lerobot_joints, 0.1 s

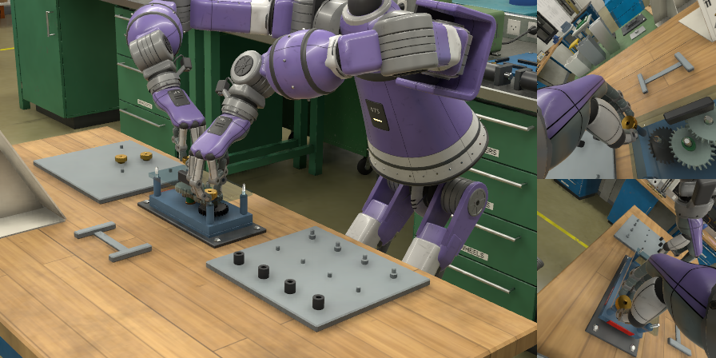R joints 125 48 -101 103 118 -55 -46, 477 -87 93, 1 -1 -100, -1 100 -1, 18, tips 14 29 124, 24 63 125, 6 61 125, -10 41 60. L joints 135 33 -113 111 59 -73 96, 550 90 93, 0 1 -100, -98 -18 0, 18, tips 16 -30 124, 23 -64 125, 6 -63 125, -10 -41 60. Torso joints 403. Base. Camera 1408 1311 662, -59 -73 -34, -78 63 1
{"right_j1.pos": 124.6, "right_j2.pos": 47.6, "right_j3.pos": -101.1, "right_j4.pos": 102.5, "right_j5.pos": 117.7, "right_j6.pos": -54.7, "right_j7.pos": -45.8, "right_grip.pos": 18, "right_thumb_x.pos": 14.2, "right_thumb_y.pos": 29.4, "right_thumb_z.pos": 124.0, "right_index_x.pos": 23.9, "right_index_y.pos": 62.9, "right_index_z.pos": 124.7, "right_middle_x.pos": 5.6, "right_middle_y.pos": 61.4, "right_middle_z.pos": 125.0, "right_ring_x.pos": -9.9, "right_ring_y.pos": 40.8, "right_ring_z.pos": 60.3, "left_j1.pos": 134.7, "left_j2.pos": 33.1, "left_j3.pos": -113.1, "left_j4.pos": 110.7, "left_j5.pos": 59.2, "left_j6.pos": -72.6, "left_j7.pos": 95.6, "left_grip.pos": 19, "left_thumb_x.pos": 16.2, "left_thumb_y.pos": -29.8, "left_thumb_z.pos": 124.0, "left_index_x.pos": 23.3, "left_index_y.pos": -63.8, "left_index_z.pos": 125.4, "left_middle_x.pos": 6.5, "left_middle_y.pos": -62.6, "left_middle_z.pos": 125.2, "left_ring_x.pos": -9.7, "left_ring_y.pos": -40.5, "left_ring_z.pos": 60.3, "t1.pos": 402.9, "forward.pos": 0.0, "left.pos": 0.0, "turn_left.pos": 0.0}

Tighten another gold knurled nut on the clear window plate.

{"right_j1.pos": 130.9, "right_j2.pos": 51.1, "right_j3.pos": -109.8, "right_j4.pos": 112.8, "right_j5.pos": 101.7, "right_j6.pos": -41.6, "right_j7.pos": -13.5, "right_grip.pos": 3, "right_thumb_x.pos": 16.9, "right_thumb_y.pos": 47.6, "right_thumb_z.pos": 118.3, "right_index_x.pos": 22.7, "right_index_y.pos": 55.6, "right_index_z.pos": 122.5, "right_middle_x.pos": 5.5, "right_middle_y.pos": 53.0, "right_middle_z.pos": 121.9, "right_ring_x.pos": -9.9, "right_ring_y.pos": 41.8, "right_ring_z.pos": 57.3, "left_j1.pos": 134.5, "left_j2.pos": 39.5, "left_j3.pos": -114.2, "left_j4.pos": 111.4, "left_j5.pos": 60.3, "left_j6.pos": -56.9, "left_j7.pos": 73.0, "left_grip.pos": 3, "left_thumb_x.pos": 16.2, "left_thumb_y.pos": -46.8, "left_thumb_z.pos": 119.0, "left_index_x.pos": 22.2, "left_index_y.pos": -55.5, "left_index_z.pos": 122.4, "left_middle_x.pos": 5.5, "left_middle_y.pos": -54.5, "left_middle_z.pos": 122.1, "left_ring_x.pos": -9.7, "left_ring_y.pos": -40.5, "left_ring_z.pos": 57.9, "t1.pos": 406.2, "forward.pos": 0.0, "left.pos": 0.0, "turn_left.pos": 0.0}
